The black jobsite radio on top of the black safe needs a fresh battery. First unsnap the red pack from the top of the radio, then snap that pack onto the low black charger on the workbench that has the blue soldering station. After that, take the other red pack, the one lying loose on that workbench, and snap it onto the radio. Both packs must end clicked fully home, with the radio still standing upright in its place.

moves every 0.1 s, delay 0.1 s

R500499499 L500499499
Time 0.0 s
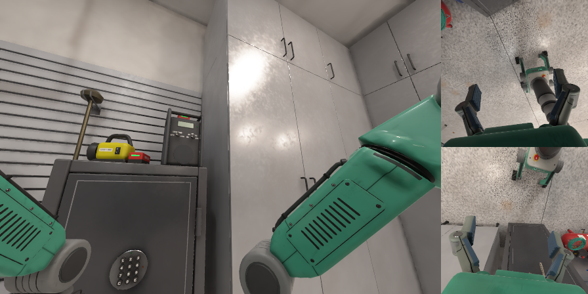C484 R522584314499600500403499475116e578478276 L432585319500600500597500525116e433483249 E486484

R500497499 L500497499
R500494499e499496502 L500494499e499497502
R500489499e499491502 L500489499e499491502
R500484499e499486503 L500484499e500486503
R500480499e499482503 L500480499e500482503
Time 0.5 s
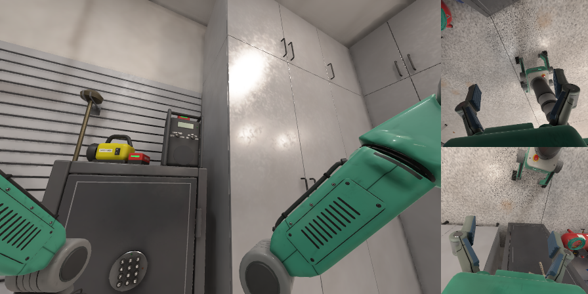C484 R522584314499600500403499475116e578478276 L432584319500600500597500525116e432483249 E486484

R500476499e499479502 L500476499e499479502
R500473499e500478500 L500473498e499478500
R500472499e501479500 L500472498e500478500
R500474499e501479501 L500474499e500479501
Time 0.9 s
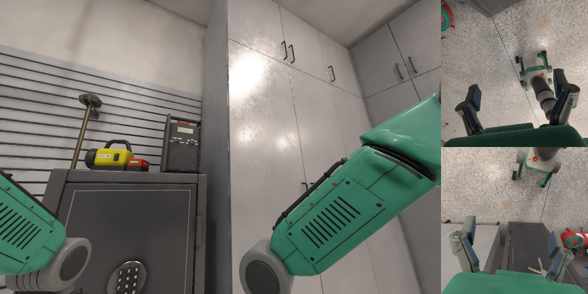C484 R522583314499600500403499475116e578478275 L432584319500600500597500525116e432483248 E486484

R500477499e499479502 L500477499e499480503
R500478499e499479503 L500478499e499480503
R500477499e499479503 L500477499e499480503
R500476498e499479502 L500476499e500479502
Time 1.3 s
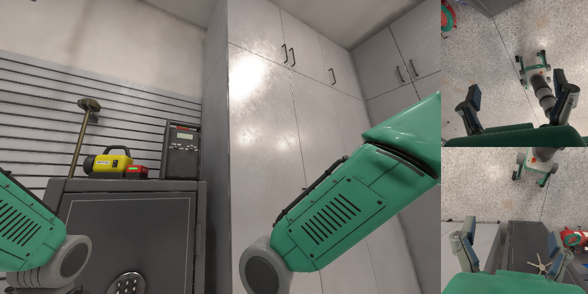C484 R522583315499600500403499475116e579478275 L432583319500600500597500525116e432482248 E486484

R500477498e499479502 L500478499e500480503
R500477498e499479502 L500477498e500480502
R500478499e499480503 L500478498e499480502
R500477499e499480502 L500476499e499480502
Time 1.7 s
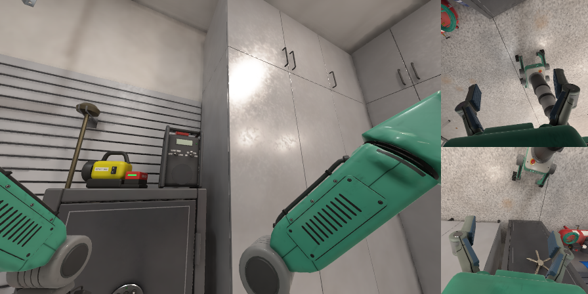C484 R522582314499600500403499475116e579478275 L432583319500600500597500525116e433482248 E486484

R500478499e499480503 L500478499e499481503
R500478499e499480503 L500478499e500480503
R500477499e499479503 L500478499e500480503
R500476499e499479502 L500476499e499479502
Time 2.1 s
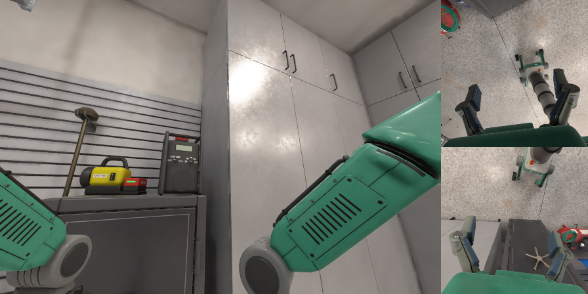C484 R522582314499600500403499475116e579478275 L433583319500600500597500525116e433482248 E486484

R500476499e499479502 L500476498e499480502
R500477498e499480502 L500477498e499480502
R500478498e499480503 L500478499e500481503
R500479499e498480503 L500479499e500481504
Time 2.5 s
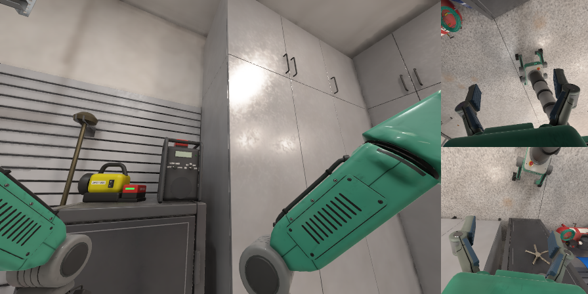C484 R522582314499600500403499475116e579478275 L433583319500600500597500525116e433482247 E486484

R500479499e498480503 L500479499e499480503
R500478499e499480503 L500478499e499480503
R500477498e499480503 L500477498e499480502
R500477499e499480503 L500477498e500480502
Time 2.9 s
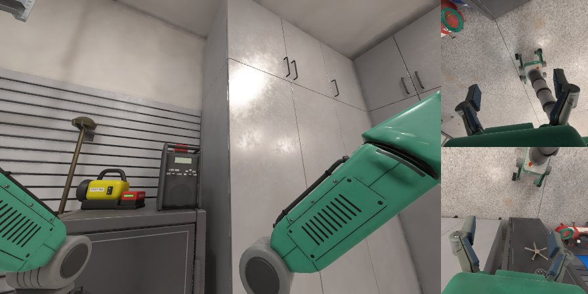C484 R522583314499600500403499475116e579478275 L433583319500600500597500525116e433482248 E486484

R500480499e498480504 L500480498e500481504
R500485499e496481505 L500484499e499483506
R500490498e497487504 L500489499e499489505
R500494499e499495503 Le499496503
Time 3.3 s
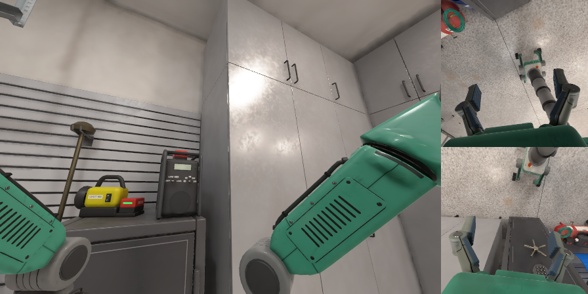C484 R522584315499600500403499475116e578478276 L433584319500600500597500525116e433483248 E486484

hold
hold
hold
hold
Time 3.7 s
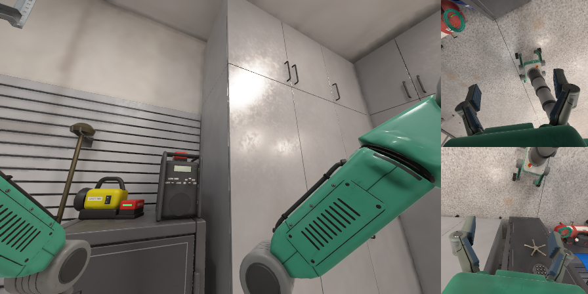C484 R522584314499600500403499475116e578478276 L433585319500600500597500525116e432483248 E486484

R498495501501497500500 L499498497
R496491504503493500500 L499498494
R493485509505488500500 L500498489
R490479513506483500500 L500499485
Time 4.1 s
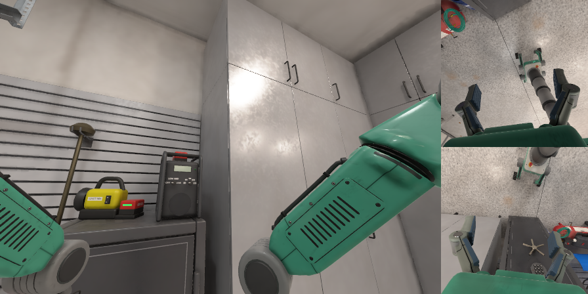C484 R521583315499600502404500471116e578478275 L432585318500600500597500525116e432482248 E486484

R486474517508477499500 L499499481
R483470520510472498500 L498498479
R481465523512469498500 L498498477
R481460524513468498500 L498499475
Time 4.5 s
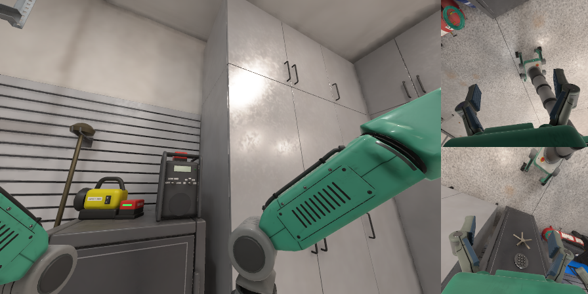C484 R516573323498599512418505443116e580478276 L432585311500600500597500525116e432480243 E486484

R484457525513469496500e508503506 L499500474
R486456524514469495500e507503507 L500500475
R487455525515470494500e505503505 L500499476
R487452526516470493500 L500499477
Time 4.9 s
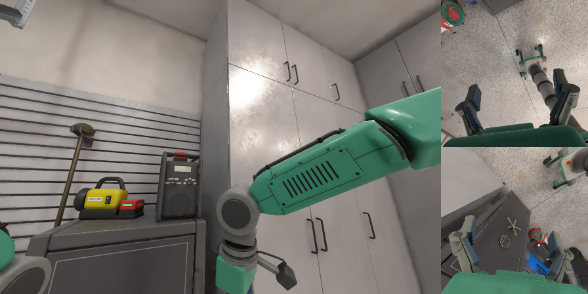C484 R509557333494596528452522415116e583479277 L432585302500600500597500525116e432477236 E486484

R489447524516471491500 L500498475
R491443522517472490500 L500498475
R495441521518473489500 L500498475
R499439520519474488500e505500500 L499498477e482497486
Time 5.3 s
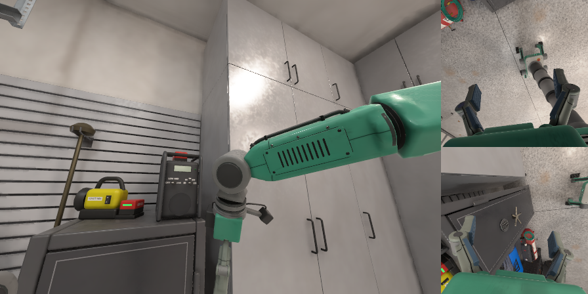C484 R505536343489588546494545411116e584479277 L432585292500600500597500525116e432474228 E486484

R501437519519476487500e505500500 L499498480e464500488
R503436517519477485500e503499498 L499498485e457503491
R506435515519479484500e502498495 L498498489e468504494
R512433513519481483500e503498495 L498498492e480503497
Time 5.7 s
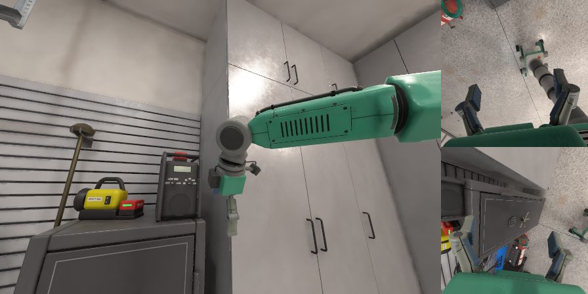C484 R505514351485578561529562427116e586479277 L431585285500600500597500525116e421474222 E486484

R519433510519484483500e504498495 L500498495e491502500
R524434509518486482500e507502501
R530435508517488482500e508503503 L502499499
R535438508516490481500e507501499
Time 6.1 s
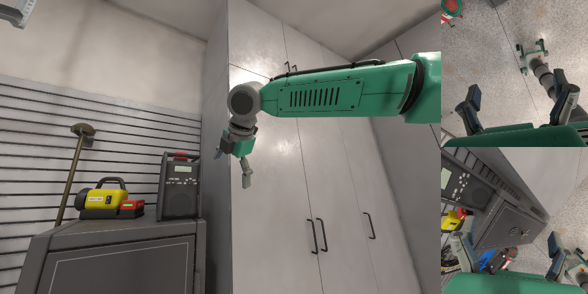C484 R512483358485562577564565460116e589479275 L431585283500600500597500525116e416474221 E486484

R539442506515492481500e507499494
R543445504514493481500
R546447502512495481500
R549449501511497480500
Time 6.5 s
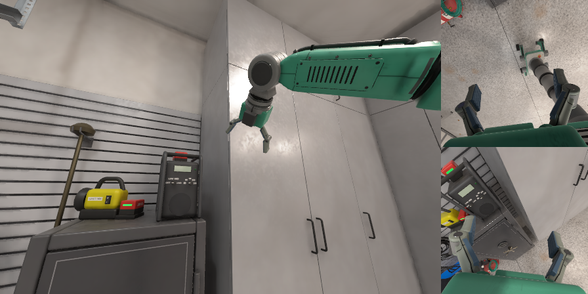C484 R528460361489548587584551482116e592478273 L431585283500600500597500525116e416474221 E486484

R552455499509498480500
R554460498507499480500
R558466496505500481500e510501498
R558472496504501482500e511502499
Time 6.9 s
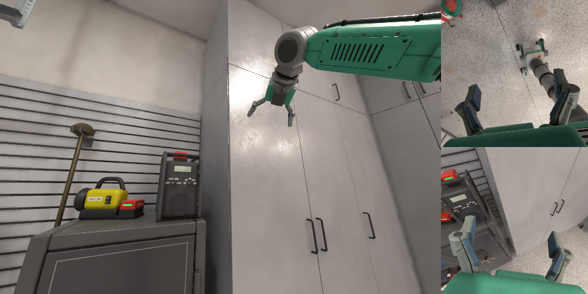C484 R549441362498539592596527491116e595478270 L431585283500600500597500525116e416474221 E486484

R552477496503501485500e508501499
R542480496501501488500e501500500
R528485497501501491500
R516490498501501494500
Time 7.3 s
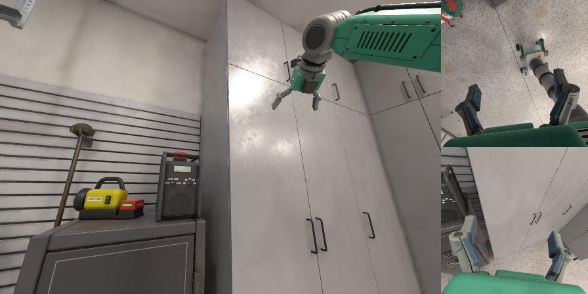C484 R568432361506535593599508491116e598478269 L431585283500600500597500525116e416474221 E486484

R507495498
R501497498500501499500
hold
hold
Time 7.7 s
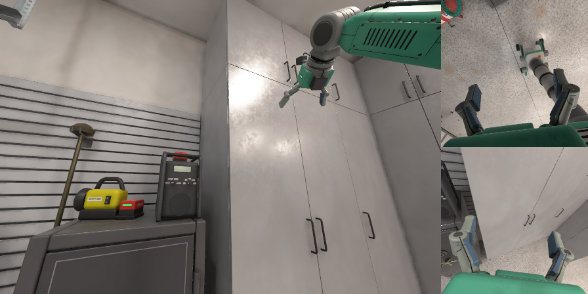C484 R575429361509534594600501490116e598478268 L431585283500600500597500525116e416474221 E486484

hold
hold
R498498496 L499498498
R497497495 L498498497e493502499
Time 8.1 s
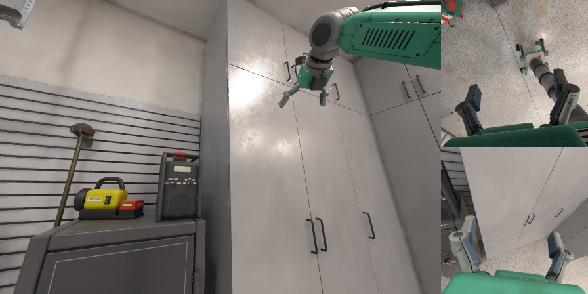C484 R575429361509534593599500490116e598478269 L431585283500600500597500525116e416474221 E486484

L498498496e492502500
hold
hold
L500499499
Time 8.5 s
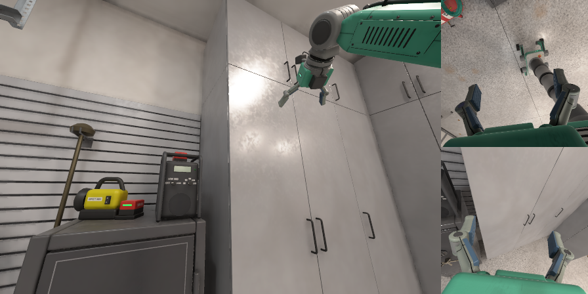C484 R575428360509534593599500490116e598478268 L431585282500600500597500525116e414475220 E486484

hold
B503500507
B510500520
B518501536
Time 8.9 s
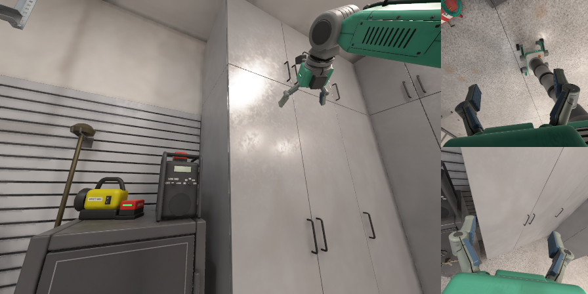C484 R575428360509534593599501490116e598478269 L431585282500600500597500525116e414475221 E486484

B525501551
B530502562
B535502570
B537503575
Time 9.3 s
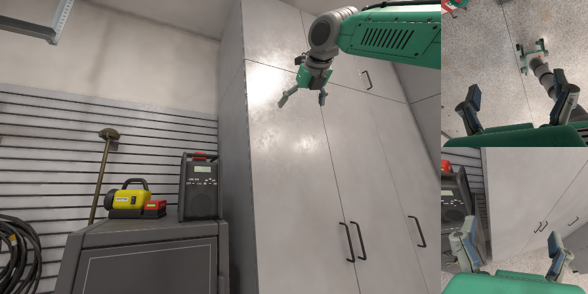C484 R575428361509534593599501490116e595478273 L430585283500600500597500525116e412475221 E486484

B537502575
B534502570
B531502563
B525502552
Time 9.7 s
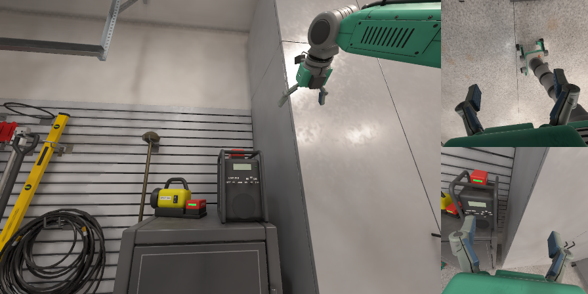C484 R574428360509535593599500490116e597478268 L430585282500600500597500525116e413475220 E486484

B519501539
B510500522
B506499508
B509497502
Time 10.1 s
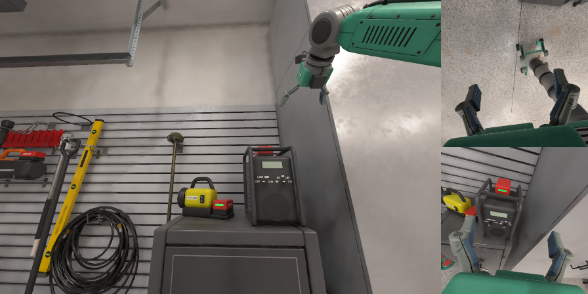C484 R574428360510535593599500490116e598478267 L431585282500600500597500525116e415474219 E486484

B520494501
B532491502
B543488504
R501503511 B552486505
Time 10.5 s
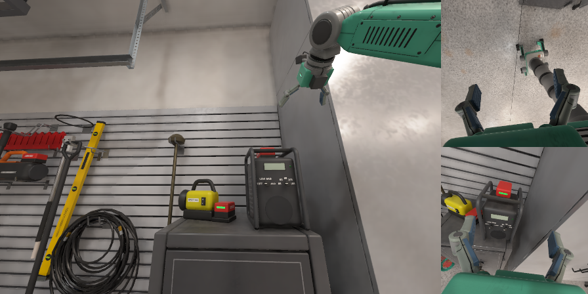C484 R575427360509534594599501490116e598478271 L431584283500600501597500525116e414475223 E486484

B560485506
B564484506
B566483507
B566483507
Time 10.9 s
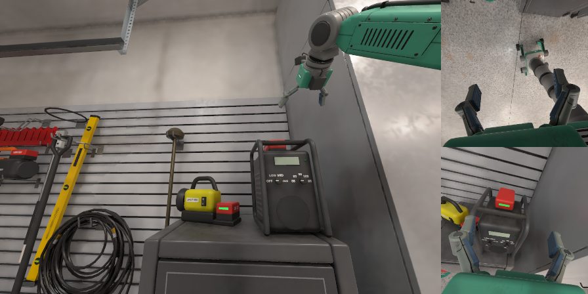C484 R575428361509534593599500490116e598478269 L431585283500600500597500525116e414475221 E486484

B564484506
B558485506
B550486505
B542489504
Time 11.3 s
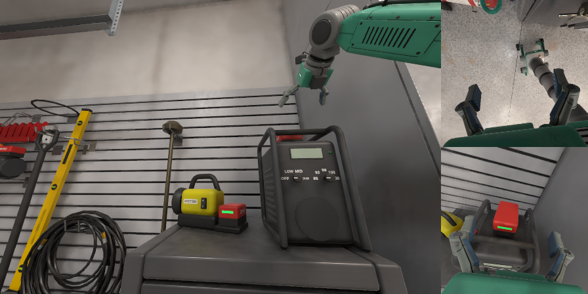C484 R575429360509535593599500490116e597478267 L431585282500600500597500525116e414475219 E486484

B532492503
B520495502
hold
hold
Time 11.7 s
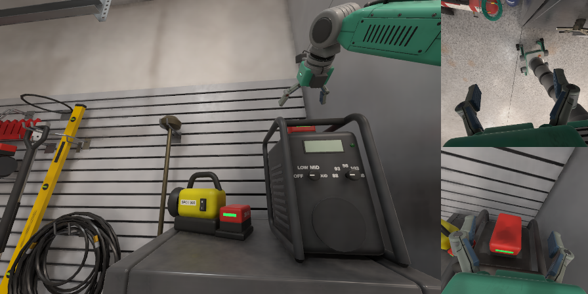C485 R575429360509535593599501490116e597478266 L430585281500600499597500525116e413474218 E486484

hold
hold
hold
hold
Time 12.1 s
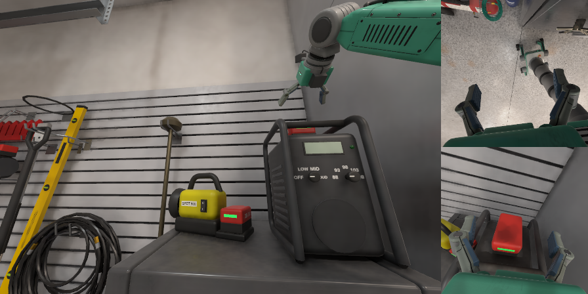C484 R574428359509534594599500490116e597478268 L430584282500600500597500525116e413475220 E486484

hold
hold
hold
hold
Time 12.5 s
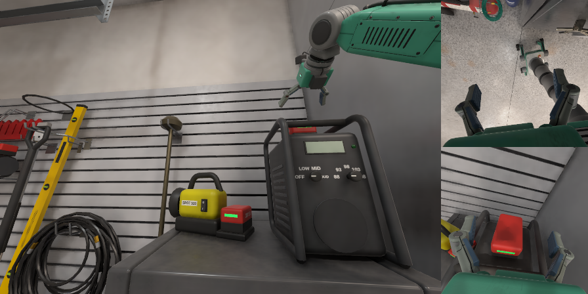C484 R575428360509534593599500490116e598478268 L431585282500600500597500525116e414475220 E486484

R499499499500500500495
R498504502497500500500
R498511506494500500492
R498521513490500501500
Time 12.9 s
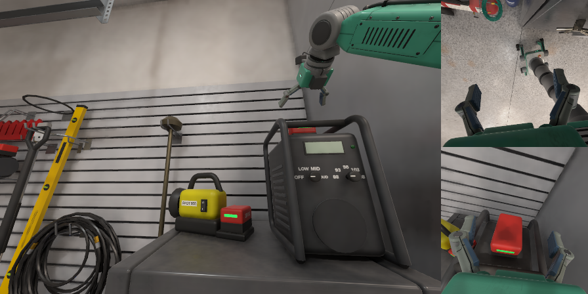C484 R575429361509536593599501490116e597478269 L431585282500600500597500525116e414475221 E486484

R499529518487500501500
R499531519487500501500
R500528516488500501500
R501522509491500501500
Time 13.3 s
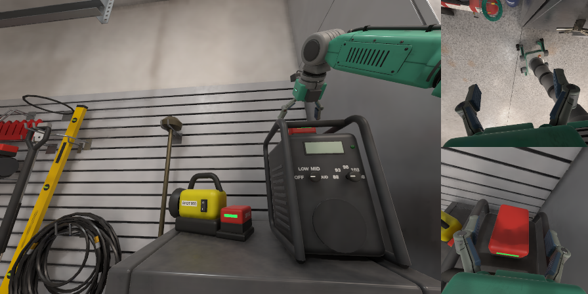C484 R575440368509550586599500490108e593480275 L431585282500600500597500525116e414475220 E486484

R501517503494500500500
R500511500
R499507499499500500500
R499503499
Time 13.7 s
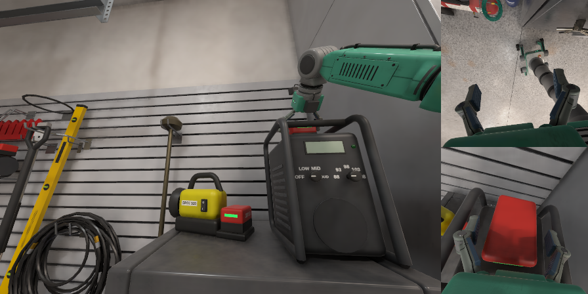C484 R575448371509558581599499490108e594481278 L431585282500600500597500525116e414475220 E486484

hold
hold
hold
hold
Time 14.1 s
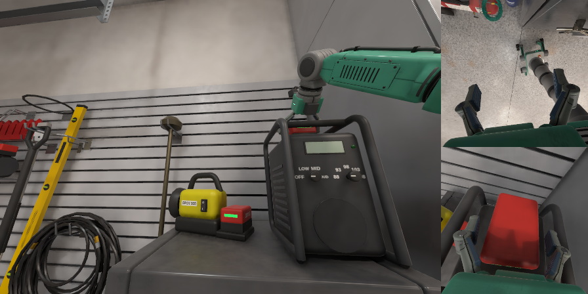C484 R575449372508559581599500490108e595481278 L431585282500600500597500525116e414475220 E486484

hold
hold
R500498498
hold
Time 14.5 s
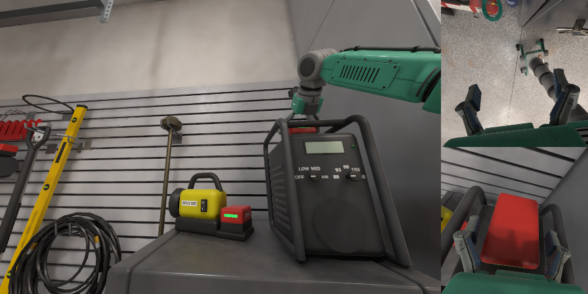C484 R575449372508559581599500490108e595481278 L431585282500600500597500525116e414475220 E486484

hold
hold
R498500498
R497501498500500500460
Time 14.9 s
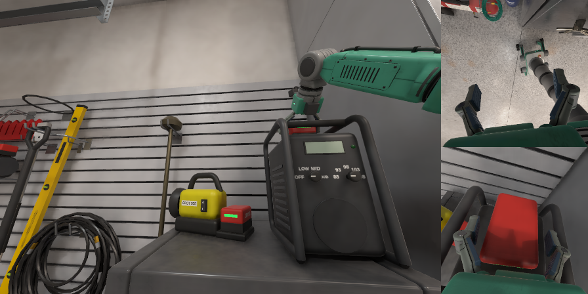C484 R575449372508559581599500490108e595481278 L431585282500600500597500525116e414475220 E486484

R497500498500500500460
R499499498500500500460
R499498498
hold
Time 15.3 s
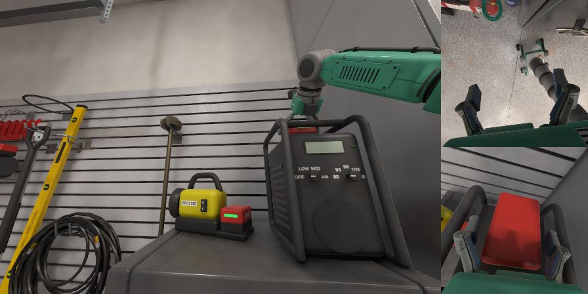C484 R575450372508559580599500490108e595481278 L431585282500600500597500525116e414475220 E486484

R499498498500500500460
R499500498500500500490
R499501499500500500490
R499501499500500500490
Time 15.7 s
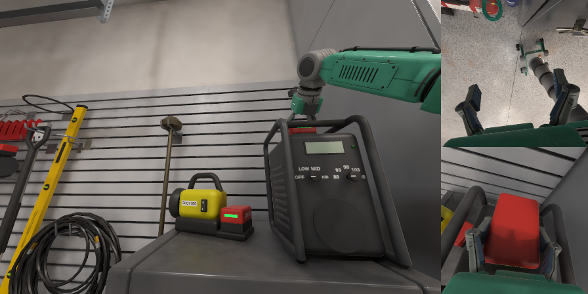C484 R575449372508559580599500490078e595481278 L431585282500600500597500525116e414475220 E486484

R499500500500500500490
R499499500
R498496500
R498491500501500500500
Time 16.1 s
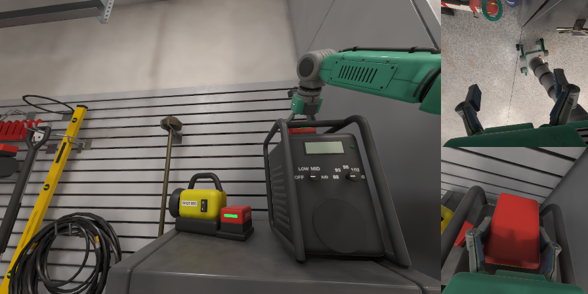C484 R575449372508559580599500490078e594481279 L431585282500600500597500525116e414475221 E486484

R498483499503500500500
R498473497507500499500
R497465491511501499500
R497462484513500499500
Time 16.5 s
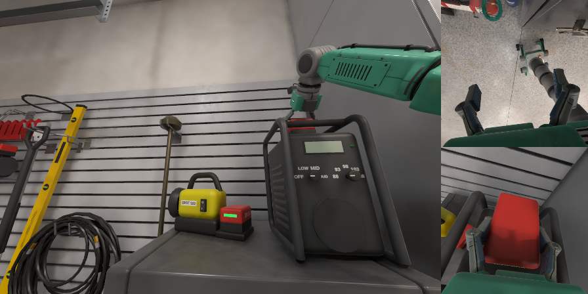C484 R575445372508557582600500490078e589481278 L431584282500600500597500525116e414475220 E486484

R497463477514500499500e509496486
R497469475514500498500
R497477479511500499500
R498485486507500500500
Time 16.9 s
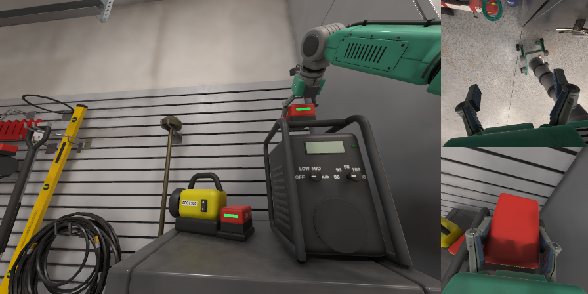C484 R574432366510541591599500490078e593479273 L431585282500600500597500525116e414475220 E486484

R497492493
hold
hold
R498497497501500499500
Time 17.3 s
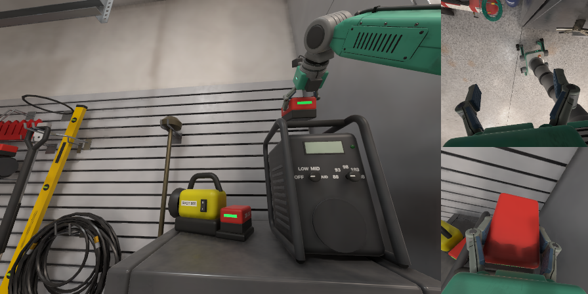C484 R573429363510535593599501490078e594478270 L431585282500600500597500525116e414475220 E486484

hold
hold
hold
hold
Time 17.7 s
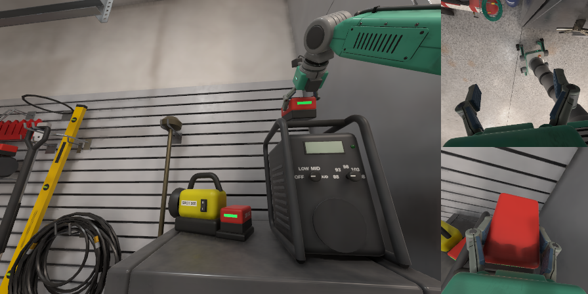C484 R573429363510535593599500490078e595478270 L431585282500600500597500525116e414475220 E486484

hold
R497496496
hold
R498497496
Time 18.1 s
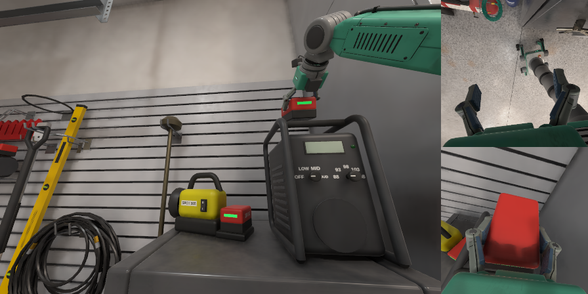C484 R573429363510535593599500490078e594478270 L431585282500600500597500525116e414475220 E486484

hold
hold
B497501503
B490506510
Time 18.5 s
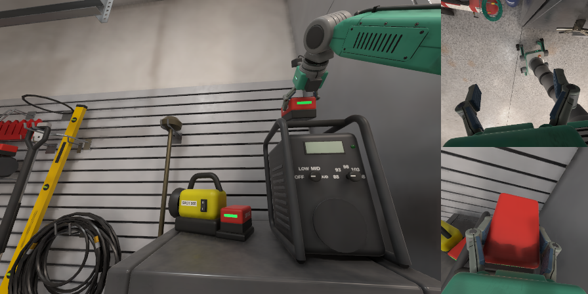C484 R573429363510535593599500490078e595478270 L431585282500600500597500525116e414475220 E486484

B479513521
B467519532
B457525542
B450529549
